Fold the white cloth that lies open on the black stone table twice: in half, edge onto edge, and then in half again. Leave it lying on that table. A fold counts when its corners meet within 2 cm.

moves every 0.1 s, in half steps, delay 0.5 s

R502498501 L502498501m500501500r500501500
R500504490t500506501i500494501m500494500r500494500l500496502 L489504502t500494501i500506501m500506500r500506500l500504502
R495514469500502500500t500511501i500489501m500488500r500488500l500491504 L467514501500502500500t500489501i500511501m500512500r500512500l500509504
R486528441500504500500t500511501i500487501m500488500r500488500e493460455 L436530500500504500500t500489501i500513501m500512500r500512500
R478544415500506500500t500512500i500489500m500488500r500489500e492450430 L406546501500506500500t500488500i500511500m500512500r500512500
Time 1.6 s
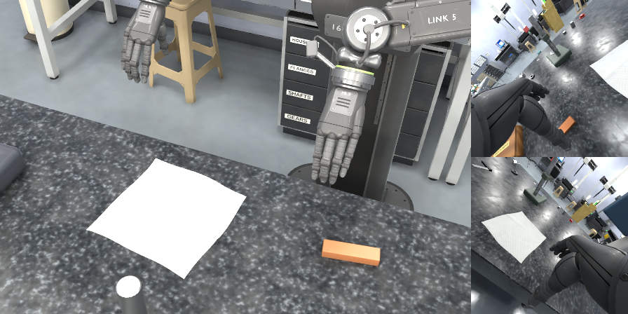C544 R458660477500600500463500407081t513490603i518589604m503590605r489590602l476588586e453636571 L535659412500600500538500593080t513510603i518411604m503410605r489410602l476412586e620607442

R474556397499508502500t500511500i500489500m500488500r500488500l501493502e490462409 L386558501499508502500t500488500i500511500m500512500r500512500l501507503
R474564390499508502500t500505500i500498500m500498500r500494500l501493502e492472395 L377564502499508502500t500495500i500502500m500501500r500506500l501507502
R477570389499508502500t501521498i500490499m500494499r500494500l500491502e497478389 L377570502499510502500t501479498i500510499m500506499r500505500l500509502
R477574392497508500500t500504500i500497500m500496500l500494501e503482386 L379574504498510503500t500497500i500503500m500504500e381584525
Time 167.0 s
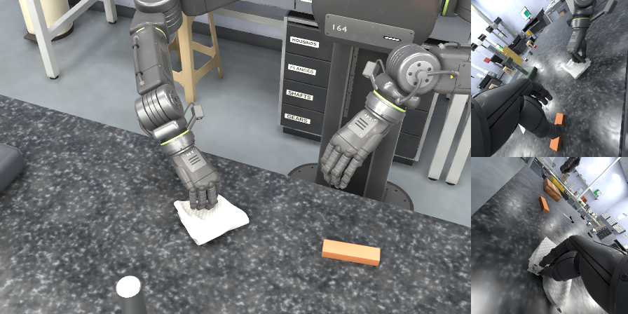C544 R485703427507600493566490426000t513533605i522541605m504544606r489538602l477540591e457652519 L544671416500600500585500553049t513492604i518430605m503430605r490430602l477428592e639633435

hold
R502498501
R503494500
R506490495
R510490490
R512492487
R513496482
R513502482
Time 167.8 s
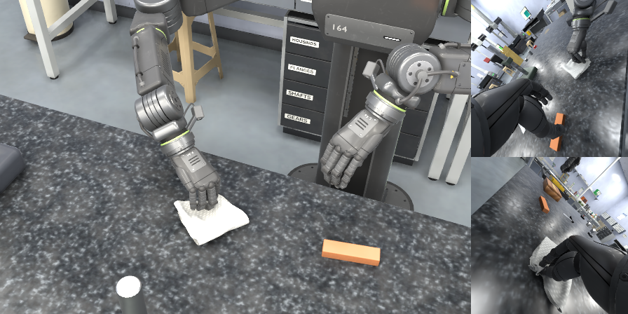C544 R485704427507600493566490426000t513533605i522541605m504544606r489538602l477540591e458653519 L544671416500600500585500553049t513492604i518430605m503430605r490430602l477428592e639633435

R513504482
R512508487
R510508490
R507506493
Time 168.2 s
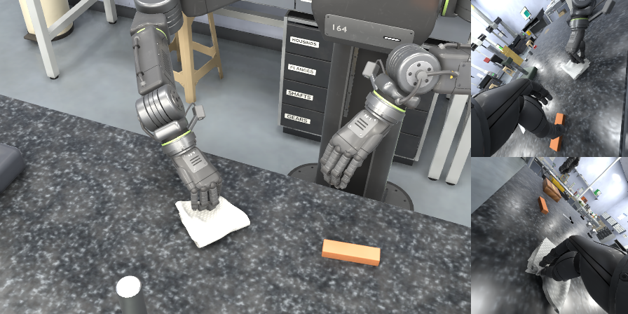C544 R486702425507600493566490426000t513534605i522541605m504544606r489538602l477540591e458652517 L544671416500600500585500553049t513492604i518430605m503430605r490430602l477428592e639633435

hold
hold
hold
hold
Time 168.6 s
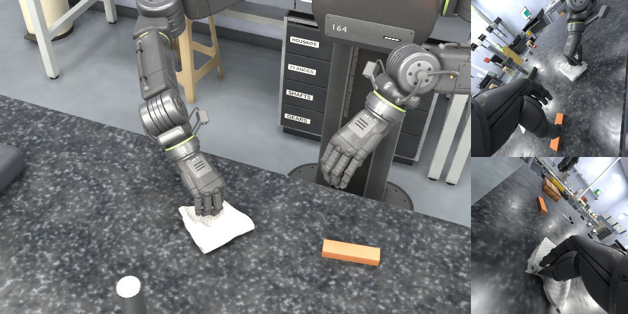C544 R488703422507600493566490426000t513534605i522541605m504544606r489538602l477540591e460653514 L544671416500600500585500553049t513492604i518430605m503430605r490430602l477428592e639633435

Rt502515494i495494497m500498498r499505501l499505501
R503500500t501498498i496506500m500509499r499512501l499515502
Rt500486500i497517501m500515500r499518500l500520501
R504500498502498501500t501482500i498517500m500515500r500517499
Rt500483500i498515499r501511499l501507499
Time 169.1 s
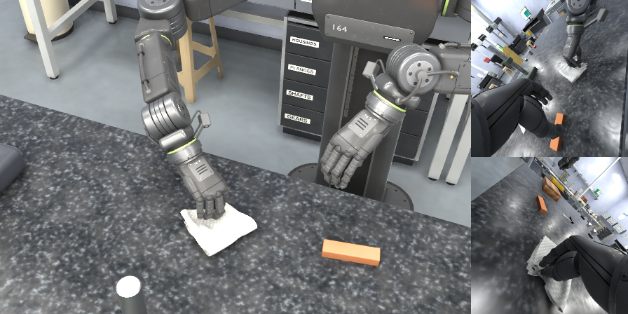C544 R488704421507600493566490426000t513534605i522541605m504544606r489538602l477540591e460653513 L544671416500600500585500553049t513492604i518430605m503430605r490430602l477428592e639633435

R504498498502500504500t500493500i499506499r501507499l501504499
Rt500499500m500501500r501503500
R503498500502500504500i500499500
R503500500
